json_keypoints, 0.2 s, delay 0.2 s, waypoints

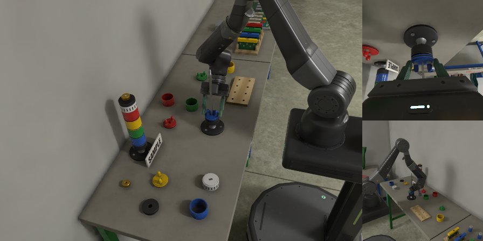R 467 -13 80, -2 69 -72, -100 -3 0, 57. Base. Camera 200 856 911, 31 -66 -69, -94 -34 -10
{"arm": {"points": [469.2, -96.4, 167.1, 505.1, -12.3, 80.3, 428.1, -14.6, 80.5]}, "base": [0.0, 0.0, 0.000]}

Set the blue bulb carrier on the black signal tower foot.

{"arm": {"points": [468.7, -96.0, 167.0, 500.6, -12.4, 80.2, 433.3, -13.8, 80.2]}, "base": [0.1, 0.1, 0.000]}
